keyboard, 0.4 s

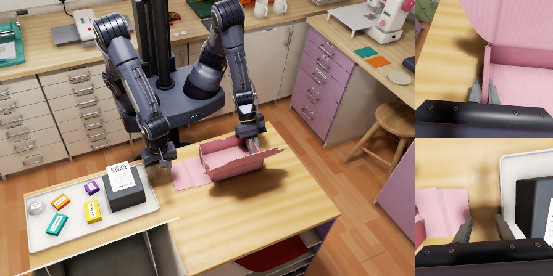R -141 996 772, 0 100 -1, -93 0 -37, 46. L 208 1027 894, 23 77 -59, -93 0 -37, 9. Base. Camera 1051, 2 73 69, 100 -2 0

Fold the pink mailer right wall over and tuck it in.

R> a3 f2 s1 L> x1
